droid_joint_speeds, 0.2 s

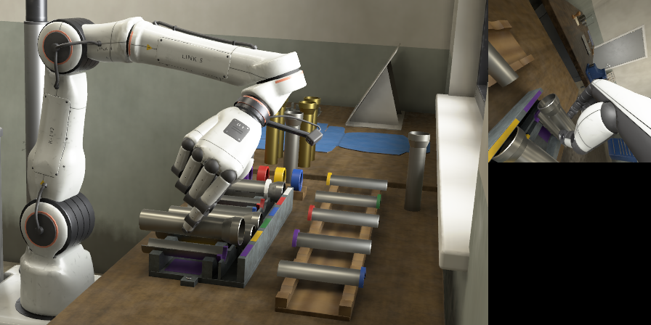R joints 6 -1 100 -87 127 29, 399 -190 88, -46 -2 -89, -1 -100 3, 15, tips 21 41 176, 21 91 178, 10 64 89, -14 61 79, -31 59 72. Torso joints 262. Camera 750 -1450 495, -20 95 -23, 97 22 5

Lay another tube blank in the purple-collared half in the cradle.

[-0.01, 0.06, 0.01, -0.01, 0.01, -0.03, 1.00, 0.000, 0.000, 0.000, 0.000, 0.000, 0.000, 0.000, 0.000, 0.000, 0.000, 0.000, 0.000, 0.000, 0.000, 0.000, 0.000]
